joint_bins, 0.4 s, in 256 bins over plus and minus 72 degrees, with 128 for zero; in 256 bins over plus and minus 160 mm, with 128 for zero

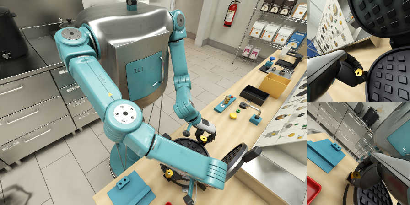R joints 75 9 -94 40 105 -105 -147, 446 -154 892, -7 0 -100, -100 1 7, 21, tips 16 30 124, 22 67 125, 4 65 124. L joints 28 -1 -49 93 -26 -111 85, 446 76 892, 5 5 -100, -67 -74 -7, 19, tips 17 -32 123, 22 -65 125, 4 -68 126. Torso joints 380. Base. Camera 578 -393 1495, -53 52 -67, 68 73 4

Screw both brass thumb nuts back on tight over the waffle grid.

128 128 128 129 128 128 129 16 129 127 128 128 128 128 128 128 128 129 130 127 131 130 125 128 11 128 127 127 128 129 127 128 128 128 128 128 128 128
